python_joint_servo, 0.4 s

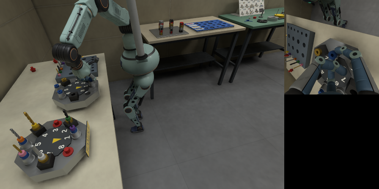R joints -67 50 67 -14 93 -11, 222 447 982, -7 -55 -83, 9 83 -55, 28, tips 0 28 102, 18 8 147, -17 8 147. Torso joints 288. Base. Camera -39 1194 1437, -3 -77 -63, -100 8 -5
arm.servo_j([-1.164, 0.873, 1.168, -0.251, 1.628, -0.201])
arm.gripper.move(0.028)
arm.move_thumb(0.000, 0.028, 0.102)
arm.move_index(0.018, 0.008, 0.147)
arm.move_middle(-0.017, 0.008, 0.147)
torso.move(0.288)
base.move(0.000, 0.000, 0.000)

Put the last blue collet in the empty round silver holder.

arm.servo_j([-1.163, 0.880, 1.171, -0.252, 1.616, -0.199])
arm.move_index(0.015, 0.013, 0.147)
arm.move_middle(-0.016, 0.013, 0.147)
